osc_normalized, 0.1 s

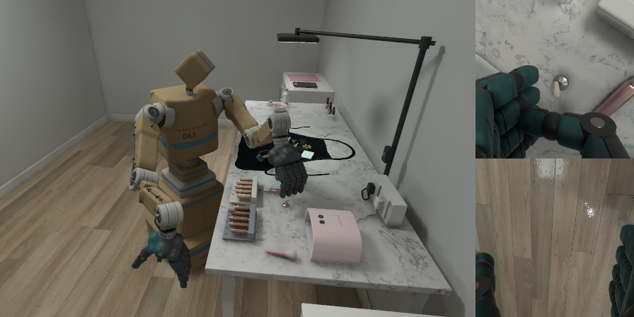R 639 -491 614, -15 -14 -98, 66 72 -20, 156, tips 0 -96 181, 43 93 184, 14 93 184, -14 93 184, -43 93 184. L 768 18 828, 34 -8 -94, -91 21 -35, 0, tips 0 -24 151, 43 -30 184, 14 -30 184, -14 -30 184, -43 -30 184. Camera 1400 -773 1487, -68 57 -47, 64 77 2

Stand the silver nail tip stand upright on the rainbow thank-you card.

[0.000, 0.000, 0.000, 0.000, 0.000, 0.000, -1.00, 0.000, 0.000, 0.000, 0.000, 0.000, 0.000, 0.000, 0.000, 0.000, 0.000, 0.000, 0.000, 0.000, 0.000, 0.000, 0.007, 0.003, -0.009, -0.024, 0.051, 0.007, 1.00, 0.000, 0.098, 0.082, 0.000, 0.000, 0.000, 0.000, 0.000, 0.000, 0.000, 0.000, 0.000, 0.000, 0.000, 0.000]
